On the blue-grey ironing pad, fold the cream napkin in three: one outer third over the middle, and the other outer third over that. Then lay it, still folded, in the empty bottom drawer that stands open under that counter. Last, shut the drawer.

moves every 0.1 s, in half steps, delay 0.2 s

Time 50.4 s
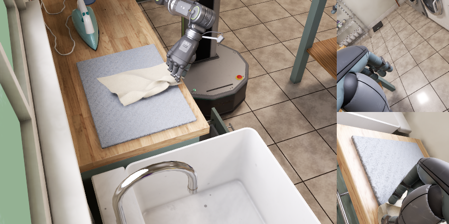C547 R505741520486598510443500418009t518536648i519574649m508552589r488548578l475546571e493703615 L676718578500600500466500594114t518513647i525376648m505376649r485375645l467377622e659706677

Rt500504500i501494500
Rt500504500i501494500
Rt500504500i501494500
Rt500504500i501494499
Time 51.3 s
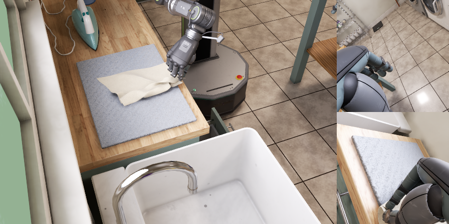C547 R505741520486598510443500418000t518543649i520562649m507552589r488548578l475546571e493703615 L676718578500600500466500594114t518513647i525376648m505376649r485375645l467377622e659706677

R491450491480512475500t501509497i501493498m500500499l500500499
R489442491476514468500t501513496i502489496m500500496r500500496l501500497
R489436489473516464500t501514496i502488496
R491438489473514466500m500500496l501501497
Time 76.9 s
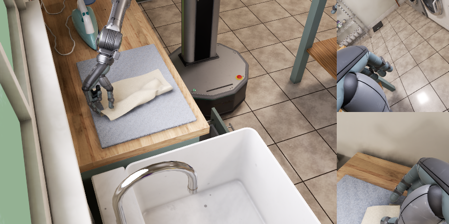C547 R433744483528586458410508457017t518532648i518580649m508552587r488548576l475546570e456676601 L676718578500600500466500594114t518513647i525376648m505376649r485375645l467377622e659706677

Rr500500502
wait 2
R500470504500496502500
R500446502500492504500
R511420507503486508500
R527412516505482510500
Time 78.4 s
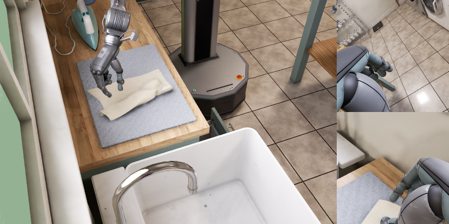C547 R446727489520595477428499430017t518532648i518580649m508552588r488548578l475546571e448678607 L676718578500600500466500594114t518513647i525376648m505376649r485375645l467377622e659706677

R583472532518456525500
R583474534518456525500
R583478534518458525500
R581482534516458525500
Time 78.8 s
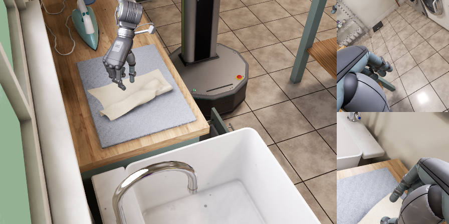C547 R458723494511599490447497415017t518532648i518580649m508552588r488548578l475546571e451681607 L676718578500600500466500594114t518513647i525376648m505376649r485375645l467377622e659706677

R581490534512458527500
R581498536506458530500
R581506538504458530500
R579510538502460530500
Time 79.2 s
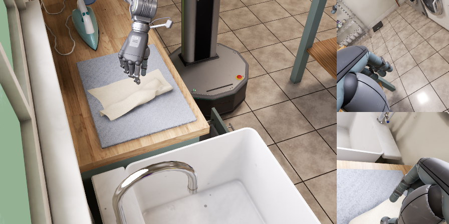C547 R470721499497600499468498405017t518532648i518580649m508552588r488548578l475546571e455683607 L676718578500600500466500594114t518513647i525376648m505376649r485375645l467377622e659706677

R579512538500460532500
R577514538500460532500
R577518540500458532500
R575518538500458532500
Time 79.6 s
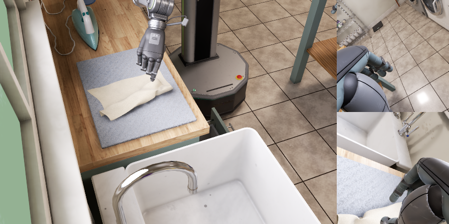C547 R481723505481598497490495401017t518532648i518580649m508552588r488548578l475546571e462691610 L676718578500600500466500594114t518513647i525376648m505376649r485375645l467377622e659706677

R577518538500458532500
R577518538500460532500
R575520540500460532500
R571518539500462530500
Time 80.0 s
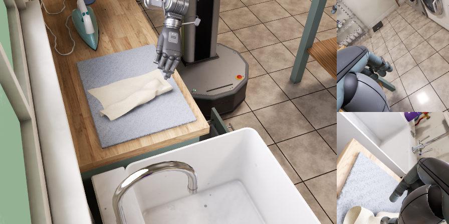C547 R492726510465593491514496401017t518532648i518580649m508552588r488548578l475546571e471698614 L676718578500600500466500594114t518513647i525376648m505376649r485375645l467377622e659706677

R552512528500472522500
hold
hold
hold
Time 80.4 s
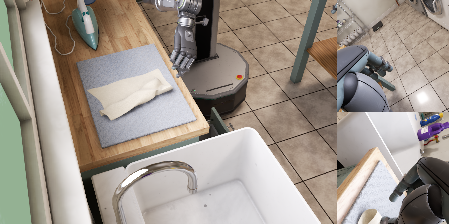C547 R502728515454587483532499405017t518532648i518580649m508552588r488548578l475546571e480705620 L676718578500600500466500594114t518513647i525376648m505376649r485375645l467377622e659706677

R500498504
hold
R494498504
R464500503493500492500
R428500501487500483500
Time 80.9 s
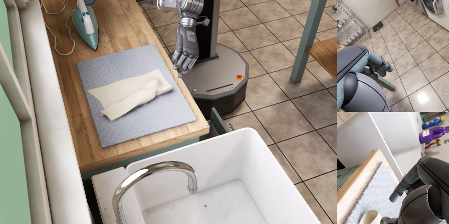C547 R503728515453587483534500406017t518532648i518580649m508552588r488548578l475546571e481706620 L676718578500600500466500594114t518513647i525376648m505376649r485375645l467377622e659706677

R398502502482502475500
R384502501478502472500
R378502501478502472500
R380502501478502472500
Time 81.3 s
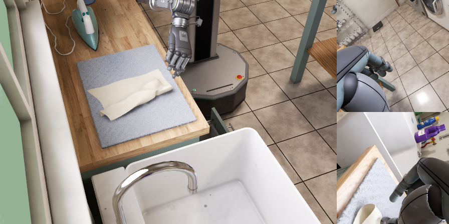C547 R495729515458588479533493406017t518532648i518580649m508552588r488548578l475546571e471706623 L676718578500600500466500594114t518513647i525376648m505376649r485375645l467377622e659706677

R380502501478502472500
R382502501478502472500
R388504500478502474500
R400502502480502477500
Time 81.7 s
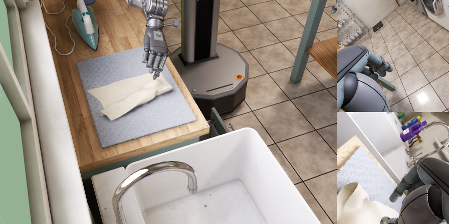C547 R477730514472591469530477407017t518532648i518580649m508552588r488548578l475546571e449702631 L676718578500600500466500594114t518513647i525376648m505376649r485375645l467377622e659706677

R430500503487502483500
R462498503491502491500
hold
hold
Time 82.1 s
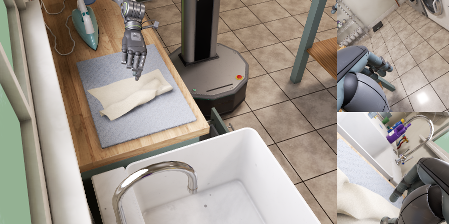C547 R461731513483590460525464410017t518532648i518580649m508552588r488548578l475546571e433696639 L676718578500600500466500594114t518513647i525376648m505376649r485375645l467377622e659706677

hold
hold
hold
hold
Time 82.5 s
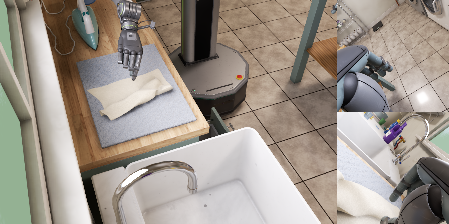C547 R459731513484589458524462410017t518532648i518580649m508552588r488548578l475546571e432696640 L676718578500600500466500594114t518513647i525376648m505376649r485375645l467377622e659706677

R500498502
R500498500
hold
hold
hold
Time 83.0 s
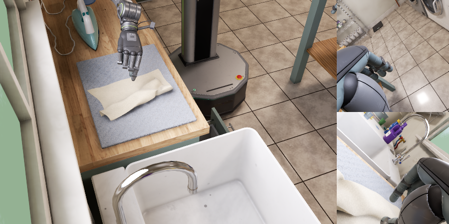C547 R459731513484589458524462410017t518532648i518580649m508552588r488548578l475546571e432696640 L676718578500600500466500594114t518513647i525376648m505376649r485375645l467377622e659706676

R513502509502486504500
R523506516502470506500
R532508524503458508500
R536508525503454508500
R536508525503452508500
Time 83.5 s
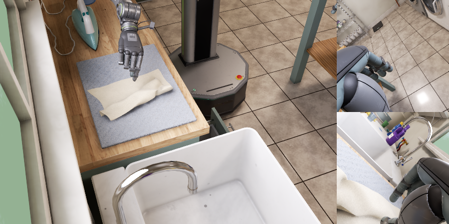C547 R460732514485590458529464412017t518532648i518580649m508552588r488548578l475546571e432695640 L676718578500600500466500594114t518513647i525376648m505376649r485375645l467377622e659706677

R538508523503452508500
R538508523503450508500
R540506523503450508500
R538506523503450508500
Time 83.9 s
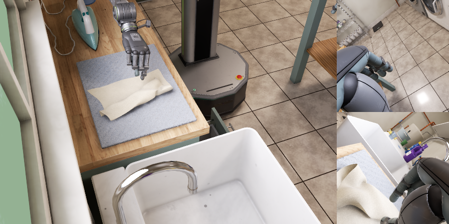C547 R466734517492590457552467421017t518532648i518580649m508552588r488548578l475546571e430694641 L676718578500600500466500594114t518513647i525376648m505376649r485375645l467377622e659706677

R538506523505450508500
R536506521505450510500
R534506520505450510500
R529508518503452508500
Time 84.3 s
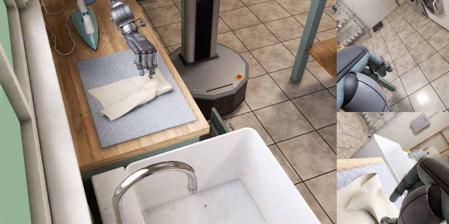C547 R472736520499590457572471437017t518532648i518580649m508552588r488548578l475546571e429693639 L676718578500600500466500594114t518513647i525376648m505376649r485375645l467377622e659706677

R527510516502456506500
R523522514502464506500
R521532512502474504500
R515538509502482504500
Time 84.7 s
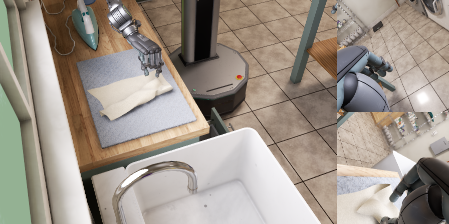C547 R477738523505591459587476457017t518532648i518580649m508552588r488548578l475546571e431692635 L676718578500600500466500594114t518513647i525376648m505376649r485375645l467377622e659706677

R509538507502488502500
R504524506
R502512504
hold
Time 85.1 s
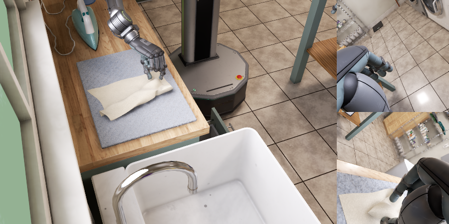C547 R479744524508592461592479468017t518532648i518580649m508552588r488548578l475546571e435693633 L676718578500600500466500594114t518513647i525376648m505376649r485375645l467377622e659706677

hold
hold
R502498502t500502500
R504498502t500505500i500496500
R506498502t500505500
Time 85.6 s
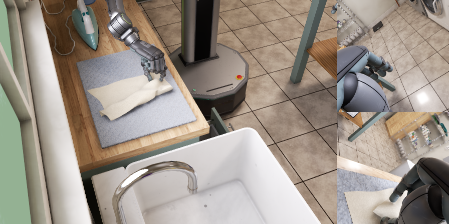C547 R480746525508592462593479469017t518532648i518580649m508552588r488548578l475546571e436694632 L676718578500600500466500594114t518513647i525376648m505376649r485375645l467377622e659706677

Rt500505500i500496500
R504498502t500505500i500496500
Rt500504500i500496500
Rt500505500i500496500
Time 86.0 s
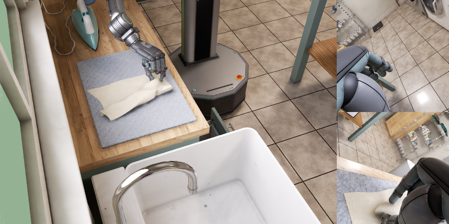C547 R480746524508592462593479469009t518537648i518576649m508552588r488548578l475546571e437694632 L676718578500600500466500594114t518513647i525376648m505376649r485375645l467377622e659706677

Rt500505500i501495500
Rt500505500i501495500
Rt500505500i501495500
Rt500505500i500495500
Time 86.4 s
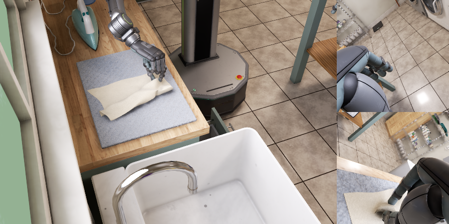C547 R480746524508592462593479469001t518543648i519571649m508552588r488548578l475546571e437694632 L676718578500600500466500594114t518513647i525376648m505376649r485375645l467377622e659706677

Rt500505500i500495500
Rt500505500i501495500
Rt500506500i501494500
Rt500507499i501493499
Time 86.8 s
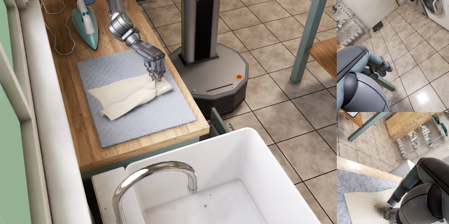C547 R480746524508592462593479469000t518547649i519566650m508552588r488548578l475546571e437694632 L676718578500600500466500594114t518513647i525376648m505376649r485375645l467377622e659706677

Ri501492498
Rt500508497i501493498
Rt501512496i502489497m500500498r500500498l500500498
Rt501515495i502486496m500500496r500500496l501500497
hold
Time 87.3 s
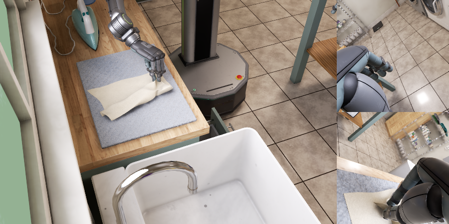C547 R480746524508592462593479469000t518547650i519565651m508552588r488548578l475546571e437694632 L676718578500600500466500594114t518513647i525376648m505376649r485375645l467377622e659706677

Rm500500496r500500497l501501497
Rt501517495i502487496m500500496r500500497l501501497
R504492500500504502500r500500497
R512484493502516504500m500500496r500500497l500500497
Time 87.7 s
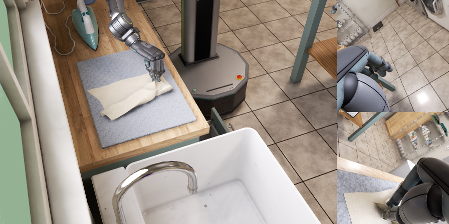C547 R480746524508592462593479469000t518546650i519564650m508552583r488548574l475547567e437694632 L676718578500600500466500594114t518513647i525376648m505376649r485375645l467377622e659706677

R519474487504528504500m500500496r500501497l500500497
R525466482506538506500r500501497
R528462478506544506500m500500497r500501497l500501497
R530460474506546506500m500501497r499501497
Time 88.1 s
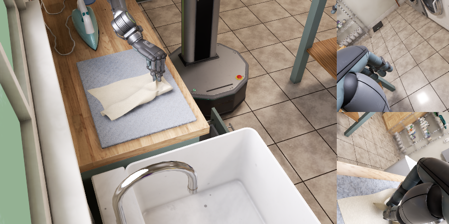C547 R482744523503593463590481461000t518547650i519564650m508552578r489549570l475547564e437695632 L676718578500600500466500594114t518513647i525376648m505376649r485375645l467377622e659706677

R530462468506546506500
R528464466508546505500r499501498l500501499
R525468460510546505500r500502499
R525472458512546505500l500501499
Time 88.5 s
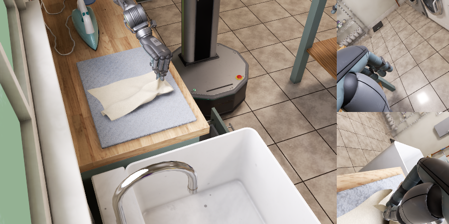C547 R485739519492594468579486440000t517547650i519564650m508553575r488550567l474548561e441697630 L676718578500600500466500594114t518513647i525376648m505376649r485375645l467377622e659706677

R524472452512546505500
R524474450512544505500
R522476452512542505500
R523478456512540505500
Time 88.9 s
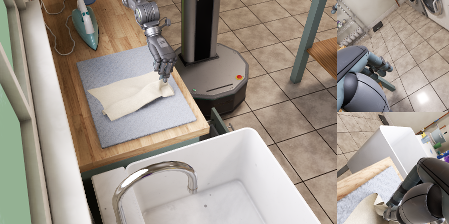C547 R489735512483596477562492422000t517547650i519564650m508553575r488551567l474550560e451697623 L676718578500600500466500594114t518513647i525376648m505376649r485375645l467377622e659706677

R517482465510532505500
hold
R505492492
hold
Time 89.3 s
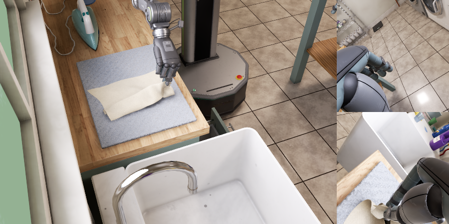C547 R491732505478597488545499410000t517547650i519564650m508553574r488551567l474550560e461694614 L676718578500600500466500594114t518513647i525376648m505376649r485375645l467377622e659706677

hold
hold
hold
hold
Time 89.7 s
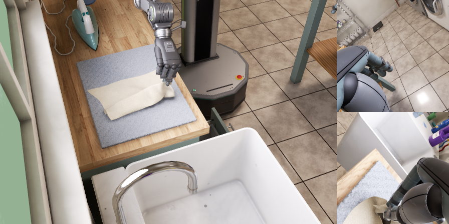C547 R491732504477597489542500409000t517547650i519564650m508553574r488551567l474550560e464694612 L676718578500600500466500594114t518513647i525376648m505376649r485375645l467377622e659706677

hold
hold
R502496504
hold
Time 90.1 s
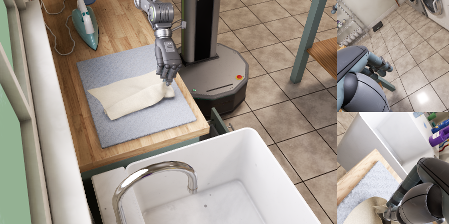C547 R492732504477597489543500410000t516547650i519564650m508553574r488551567l474550560e464694612 L676718578500600500466500594114t518513647i525376648m505376649r485375645l467377622e659706677

hold
hold
hold
hold
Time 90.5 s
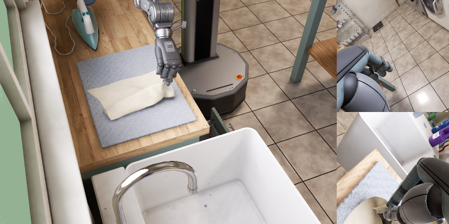C547 R492732504477597489543500410000t516547650i519564650m508553574r488551567l474550560e464694612 L676718578500600500466500594114t518513647i525376648m505376649r485375645l467377622e659706677

hold
hold
hold
hold
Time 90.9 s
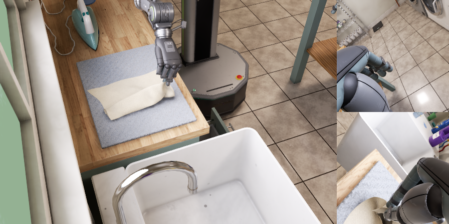C547 R492732504477597489543500410000t516547650i519564650m508553574r488551567l474550560e464694612 L676718578500600500466500594114t518513647i525376648m505376649r485375645l467377622e659706677

hold
hold
hold
hold
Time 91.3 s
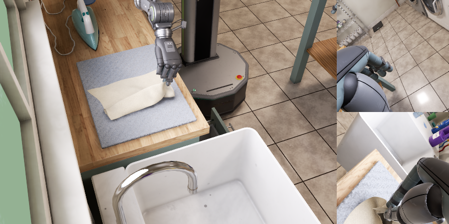C547 R492732504477597489543500410000t515547650i519564650m508553574r488551567l474550560e464694612 L676718578500600500466500594114t518513647i525376648m505376649r485375645l467377622e659706677

hold
hold
hold
hold
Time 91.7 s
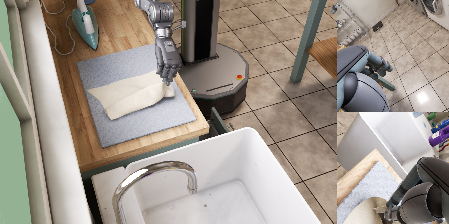C547 R492732504477597489543500410000t515547650i519564650m508553574r488551567l474550560e464694612 L676718578500600500466500594114t518513647i525376648m505376649r485375645l467377622e659706677

hold
hold
hold
hold
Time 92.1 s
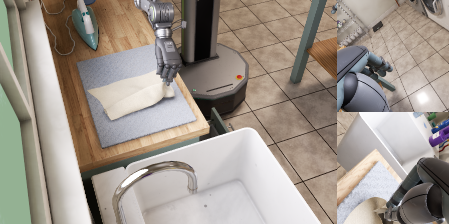C547 R492732504477597489543500410000t515547650i519563650m508553574r488551567l474550560e464694612 L676718578500600500466500594114t518513647i525376648m505376649r485375645l467377622e659706677

hold
hold
hold
hold
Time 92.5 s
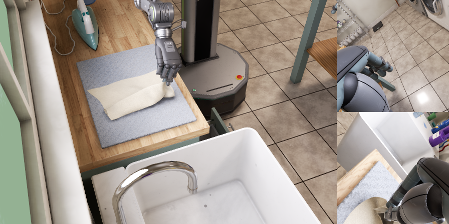C547 R492732504477597489543500410000t515547650i519563650m508553574r488551567l474550560e464694612 L676718578500600500466500594114t518513647i525376648m505376649r485375645l467377622e659706677

hold
hold
hold
hold
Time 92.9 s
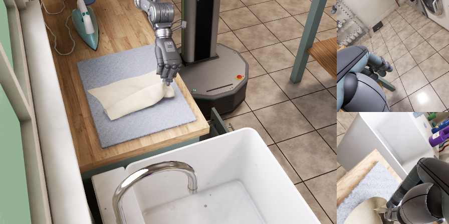C547 R492732504477597489543500410000t515547650i519563650m508553574r488551567l474550560e464694612 L676718578500600500466500594114t518513647i525376648m505376649r485375645l467377622e659706677

hold
hold
hold
hold
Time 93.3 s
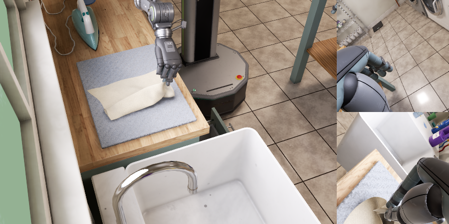C547 R492732504477597489543500410000t514547650i519563650m508553574r488551567l474550560e464694612 L676718578500600500466500594114t518513647i525376648m505376649r485375645l467377622e659706677

hold
hold
hold
hold
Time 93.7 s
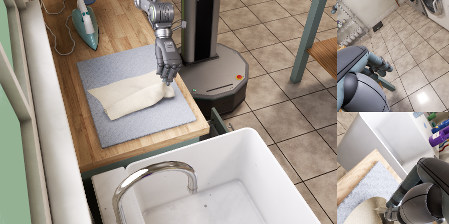C547 R492732504477597489543500410000t514547649i519563650m508553574r488551567l474550560e464694612 L676718578500600500466500594114t518513647i525376648m505376649r485375645l467377622e659706677

hold
hold
hold
hold
